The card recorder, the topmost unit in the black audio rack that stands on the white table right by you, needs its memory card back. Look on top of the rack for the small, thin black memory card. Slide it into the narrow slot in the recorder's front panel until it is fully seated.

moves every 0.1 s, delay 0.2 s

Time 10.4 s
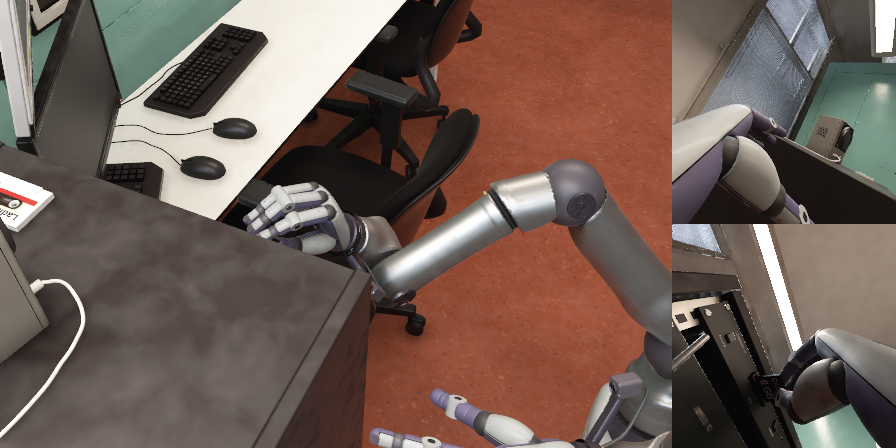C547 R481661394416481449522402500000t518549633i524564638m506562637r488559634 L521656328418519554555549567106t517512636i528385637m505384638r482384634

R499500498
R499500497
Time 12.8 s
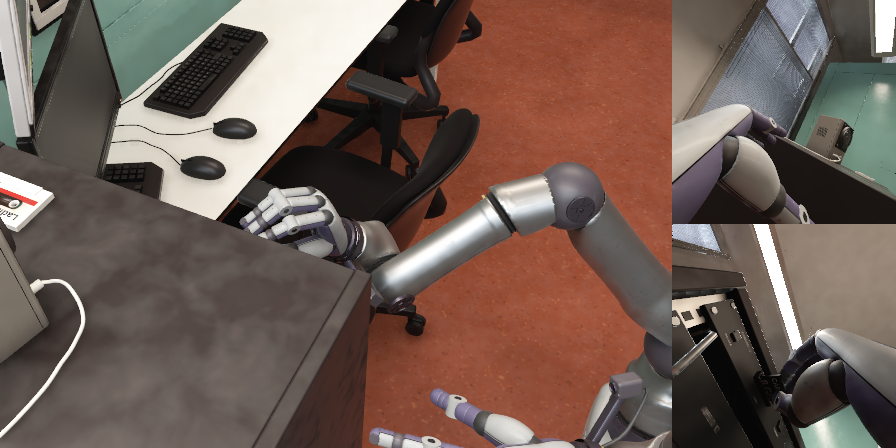C547 R480661392415481450522402500006t518545634i524568638m505566637r487563634 L521656328418519554555549567106t517512636i528385637m506384638r482384634

Rt499492502m500502500
Rt500492502i500502500m500503500r500504500
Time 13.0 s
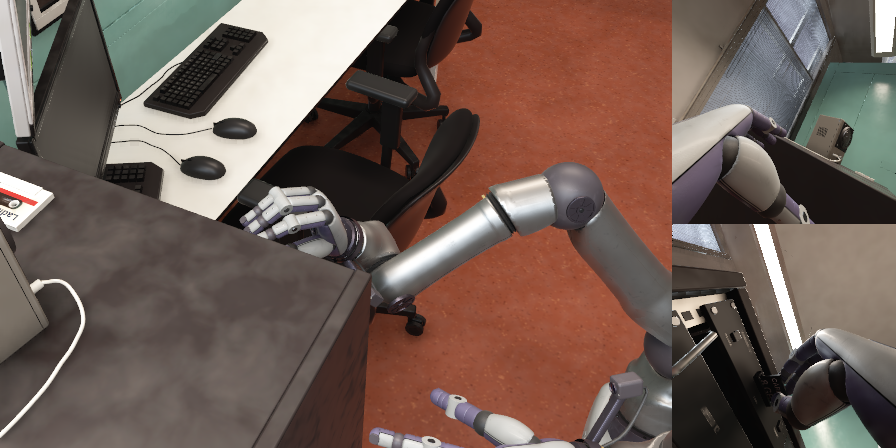C547 R480661392415481450522402500010t517542634i524569638m506567637r487566634 L521656328418519554555549567106t517512636i528385637m505384638r482384634

R501500501t500493501i500503500m500504500r500504500
R502500502r500503500
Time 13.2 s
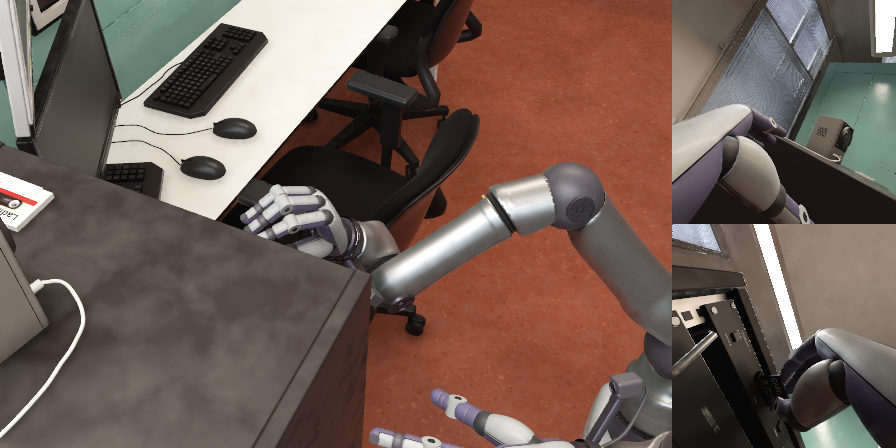C547 R480661392415481450522402500015t516537636i524569638m506569637r487569634 L521656328418519554555549567106t517512636i528385637m506384638r482384634

R504500504t500494500i500505500m500505500r500505500
R507500508t500497500i500502500m500502500r500502500
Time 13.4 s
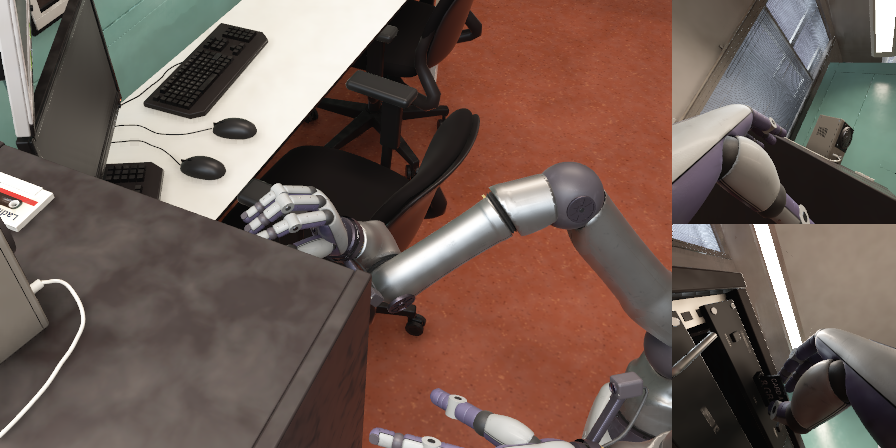C547 R480661392415481450522402500023t517532637i524571638m506572637r486572634 L521656328418519554555549567106t517512636i528385637m506384638r482384634

R512499513501500499500t500494500i501506500m500506500r499506500
R516498518503500496500
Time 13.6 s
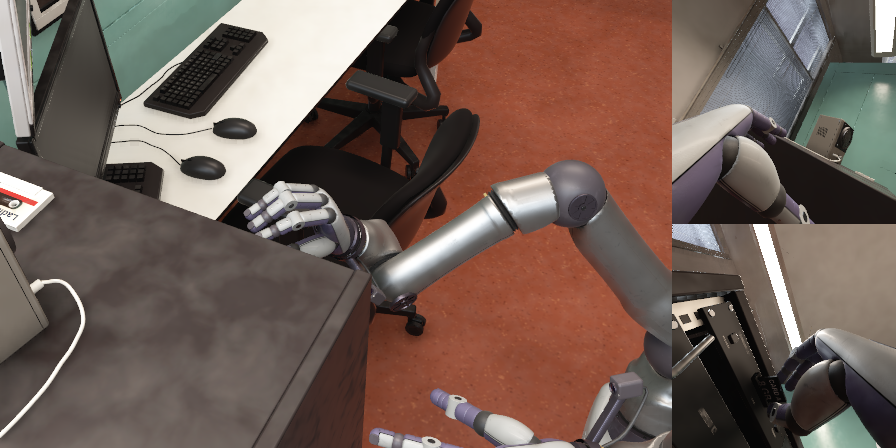C547 R481661393415481450522402500027t516530637i524573638m505574637r486574634 L521656328418519554555549567106t517512636i528385637m505384638r482384634

R521495524506501492500
R525492528509502488500r500501500
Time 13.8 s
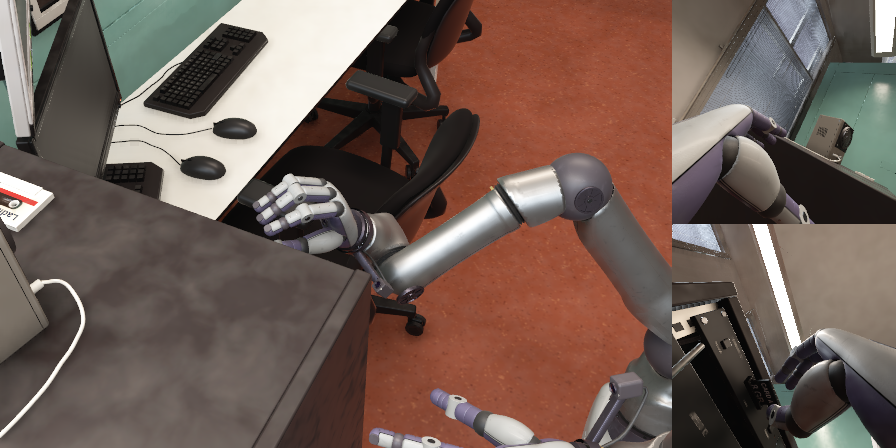C547 R484661396415482450521402499032t516528636i525576638m505576637r486577634 L521656328418519554555549567106t517512636i528385637m505384638r482384634

R526491529510503485500
R526491529510503485500
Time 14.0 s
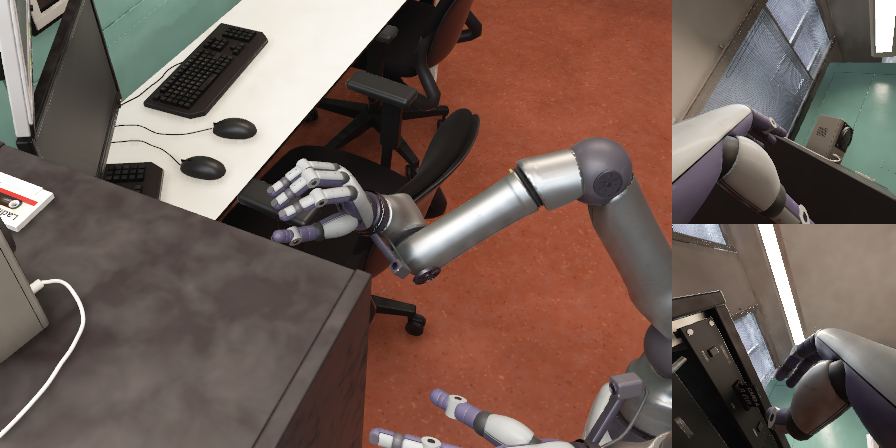C547 R489660402414491450513401494036t516525636i525578638m506578637r486579634 L521656328418519554555549567106t517512636i528385637m505384638r482384634

R523491525509502487500
R515494518507502489500
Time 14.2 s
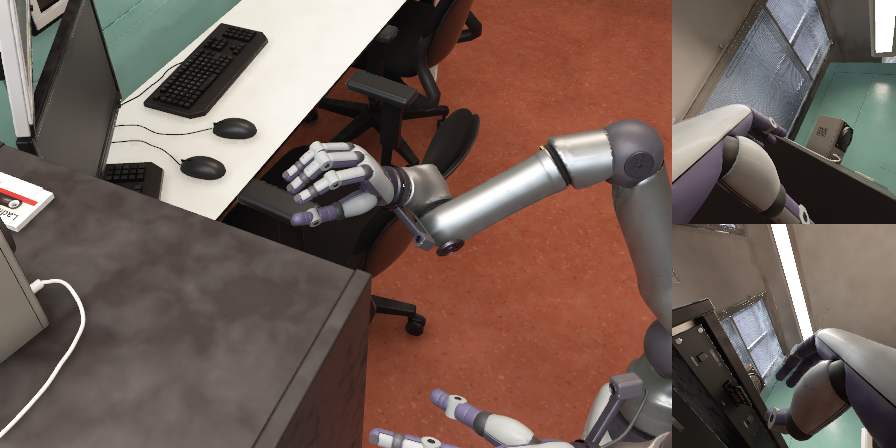C547 R495659408412505452502401486037t516525636i525578638m505579637r486579634 L521656328418519554556549567106t517512636i528385637m506384638r482384634

R509497510504501493500
hold
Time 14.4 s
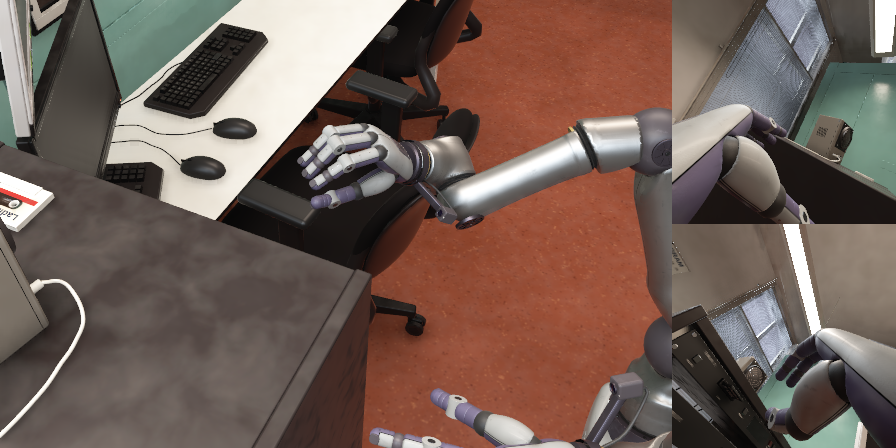C547 R499658413413516454492402480037t516525636i525578638m505579637r486579634 L521656328418519554555549567106t517512636i528385637m505384638r482384634

hold
hold
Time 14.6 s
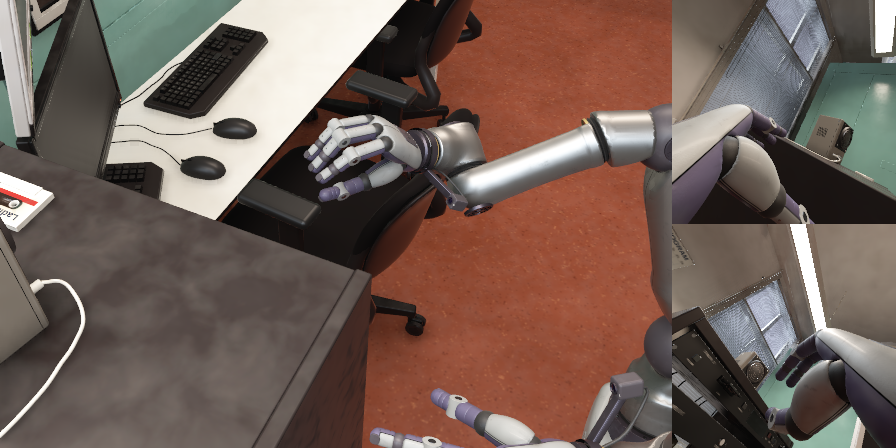C547 R501657415413521455488403478037t516525636i525578638m506579637r486579634 L521656328418519554555549567106t517512636i528385637m506384638r482384634

hold
hold
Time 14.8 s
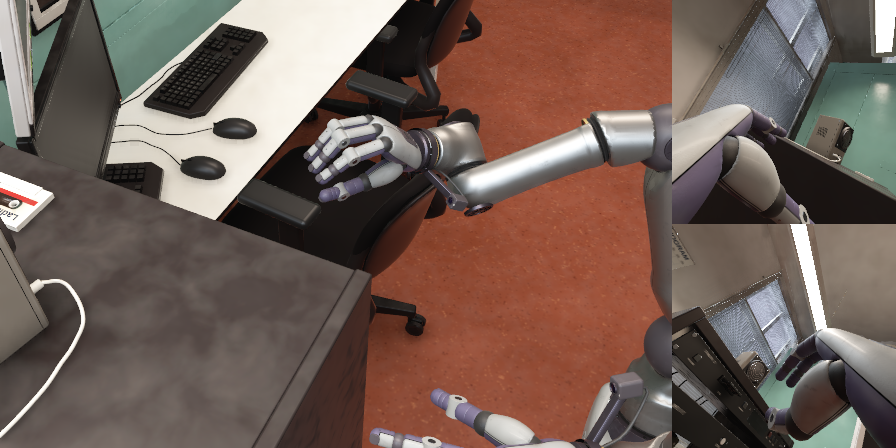C547 R501657415413521455488403478037t516525636i525578638m506579637r486579634 L521656328418519554555549567106t517512636i528385637m505384638r482384634

hold
hold
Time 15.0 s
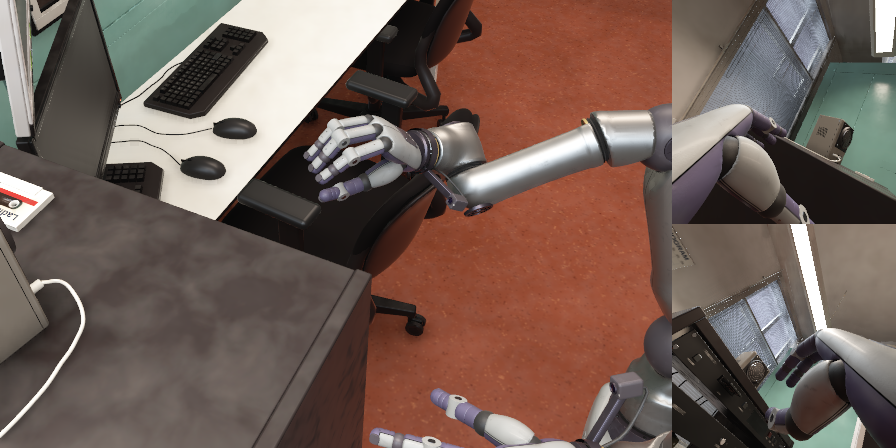C547 R501657415413521455488403478037t516525636i525578638m506579637r486579634 L521656328418519554555549567106t517512636i528385637m506384638r482384634

hold
hold
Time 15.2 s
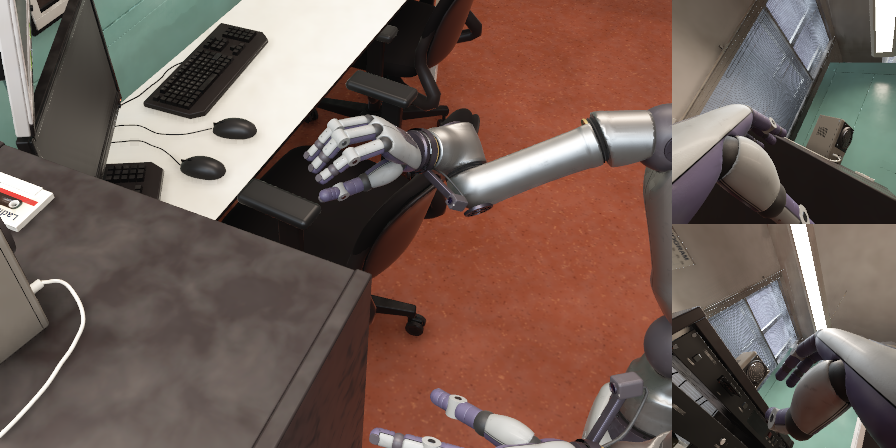C547 R501657415413520455488403478037t516525636i525578638m506579637r486579634 L521656328418519554555549567106t517512636i528385637m505384638r482384634

hold
hold
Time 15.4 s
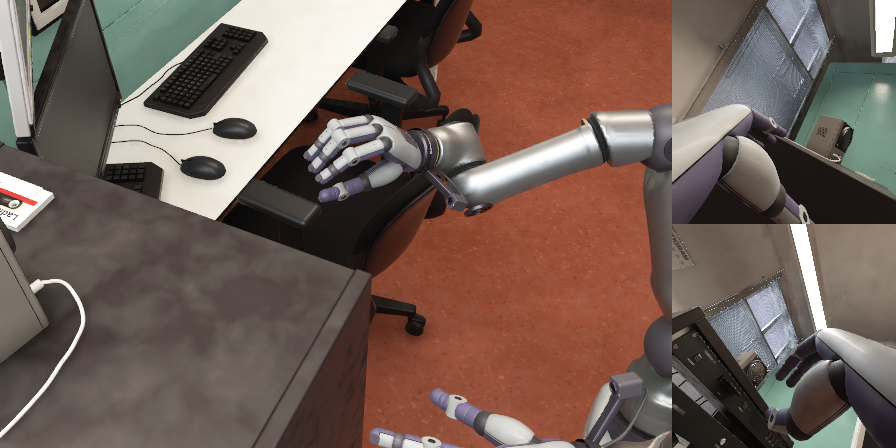C547 R501657415413520455488403478037t516525636i525578638m505579637r486579634 L521656328418519554555549567106t517512636i528385637m506384638r482384634

done
